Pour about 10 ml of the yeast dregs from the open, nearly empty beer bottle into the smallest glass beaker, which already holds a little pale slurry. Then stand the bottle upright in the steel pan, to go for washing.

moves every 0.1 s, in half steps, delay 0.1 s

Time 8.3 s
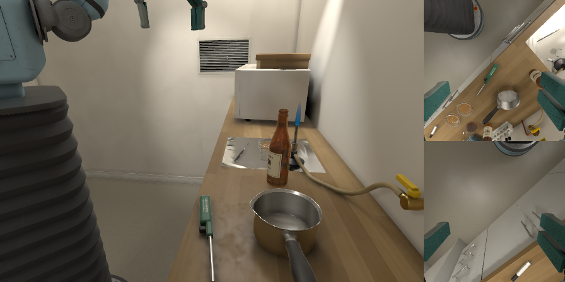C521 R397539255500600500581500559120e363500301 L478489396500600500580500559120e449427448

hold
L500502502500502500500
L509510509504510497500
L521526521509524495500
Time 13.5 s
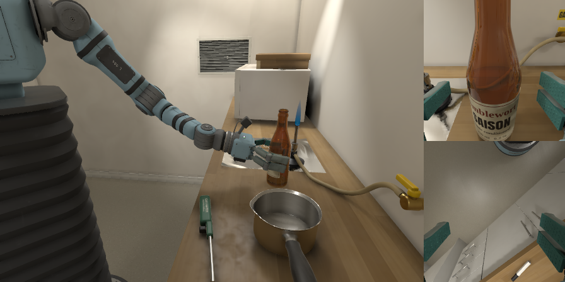C521 R397539255500600500581500559120e363500301 L551572402597521487487500401115e448539441

hold
L500500500500500500460
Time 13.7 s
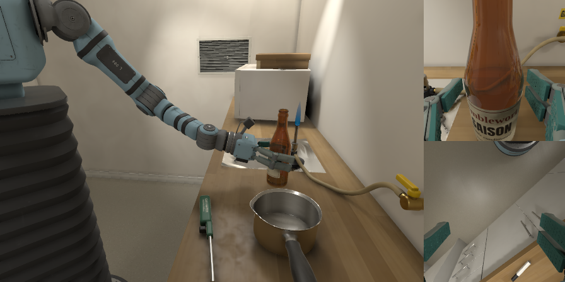C521 R397539255500600500581500559120e363500301 L552572402597521487487500401091e449538441

L500500500500500500460
L500500500500500500460
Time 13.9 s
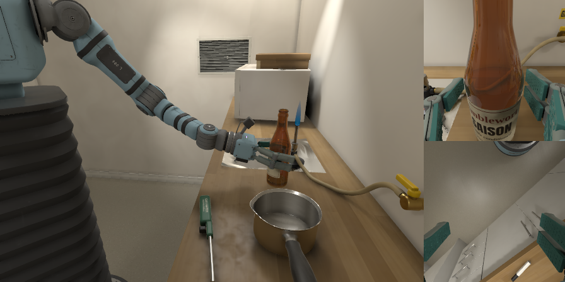C521 R397539255500600500581500559120e363500301 L552572402597521487487500401083e449538440

L500498500500500500460
L500500500500500500490
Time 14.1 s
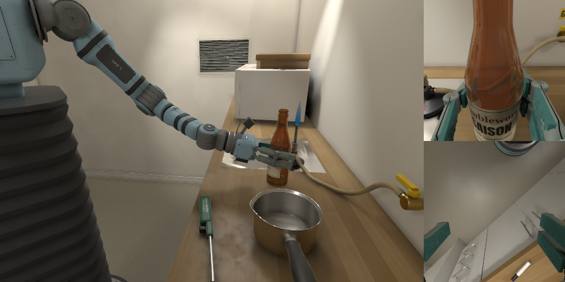C521 R397539255500600500581500559120e363500301 L552572402597521487487500401058e449538440

L500500500500500500490
L500500500500500500490
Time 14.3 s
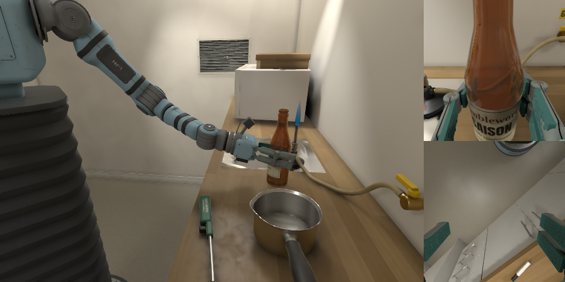C521 R397539255500600500581500559120e363500301 L552572402597521487487500401058e449538440

hold
hold
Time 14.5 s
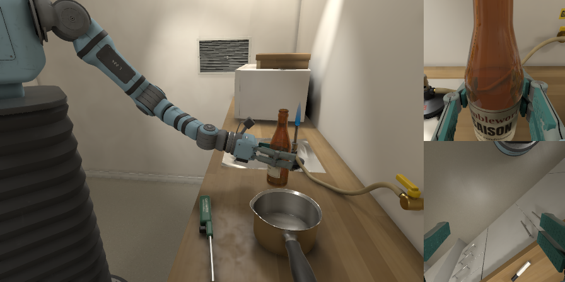C521 R397539255500600500581500559120e363500301 L552572402597521487487500401058e449538440

hold
hold
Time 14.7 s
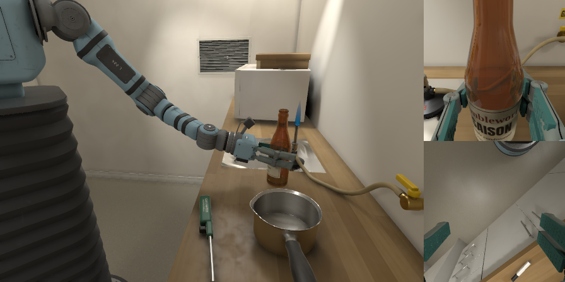C521 R397539255500600500581500559120e363500301 L552572402597521487487500401058e449538440

L498482502
L498468502498498500500
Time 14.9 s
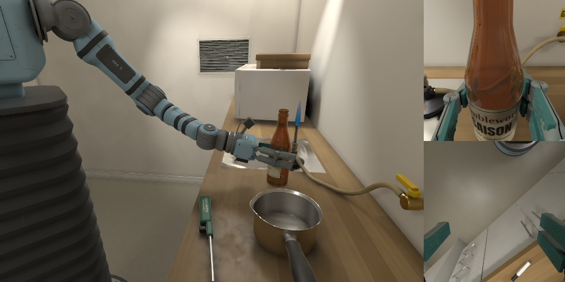C521 R397539255500600500581500559120e363500301 L552572402597521487487500401058e449538440

L497462504488494502500
L495468505480488503500
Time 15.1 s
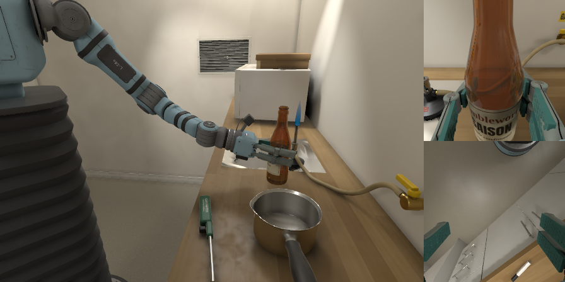C521 R397539255500600500581500559120e363500301 L551569402597522487487500401058e449537443

L493474507475484507500
L493480507471480510500
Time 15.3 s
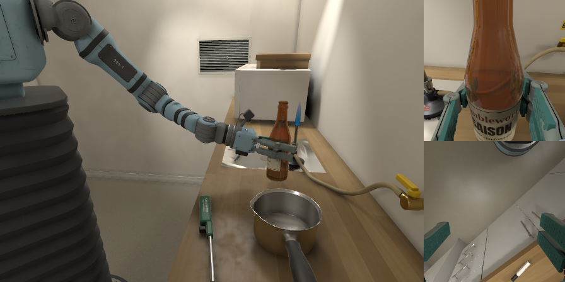C521 R397539255500600500581500559120e363500301 L551566402597522490491493401058e450536444

L493486507469480510500
L493490507469480512500
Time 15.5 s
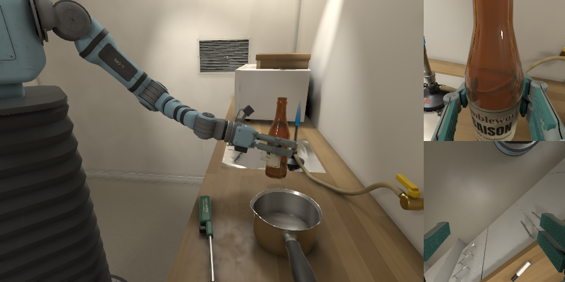C521 R397539255500600500581500559120e363500301 L550565403597525494498482402058e450536445

L491494509470482514500
L491496509470482514500
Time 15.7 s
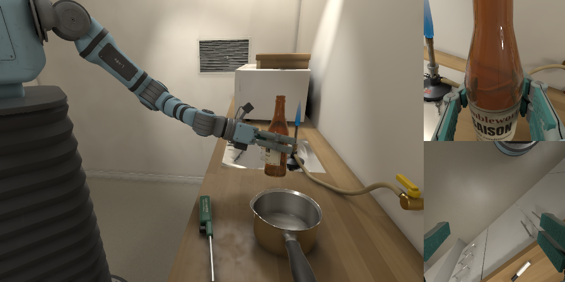C521 R397539255500600500581500559120e363500301 L550564404596527497504474404058e451535445

L489500510472482516500
L489500510472480518500
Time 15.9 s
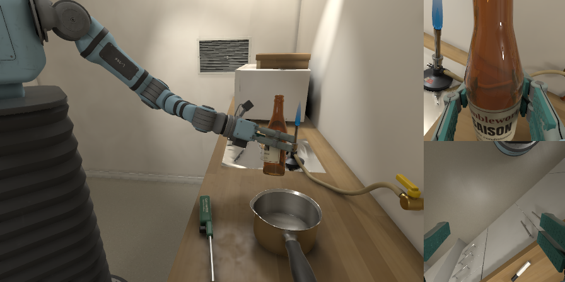C521 R397539255500600500581500559120e363500301 L549564405594533500514462409058e452534446

L489504510472482518500
L491506509470484518500
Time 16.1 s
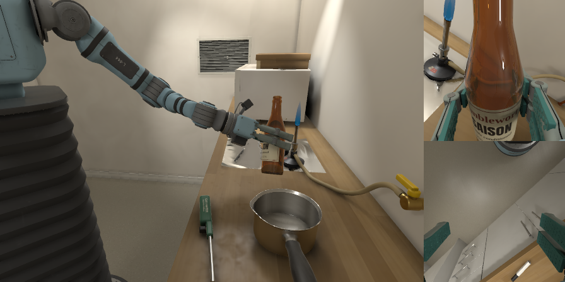C521 R397539255500600500581500559120e363500301 L547564406592539503522454414058e453533447

L489508510470484520500
L489510510473484522500
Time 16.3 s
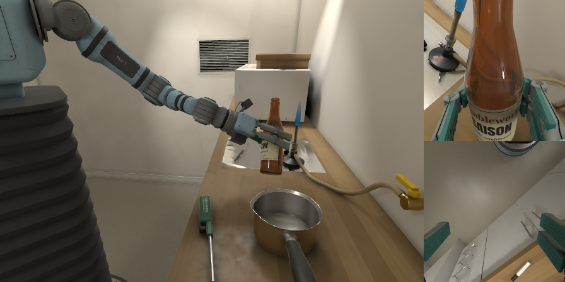C521 R397539255500600500581500559120e363500301 L547565407589545504530447421058e454531448

L489512510473486522500
L489514510471486524500
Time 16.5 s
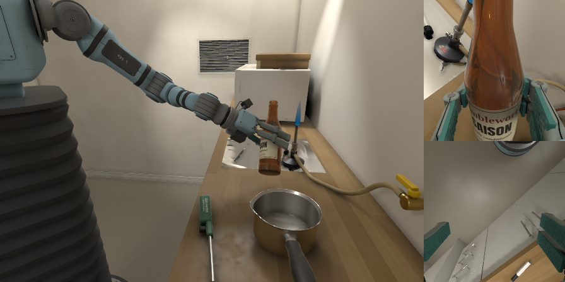C521 R397539255500600500581500559120e363500301 L545566408585552504538442428058e455529449

L489514508473488524500
L491516507473488524500
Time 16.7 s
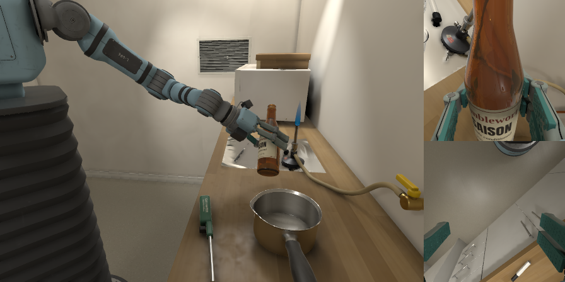C521 R397539255500600500581500559120e363500301 L544568409581559502547438437058e457527451

L491518507473490524500
L489520508473492526500
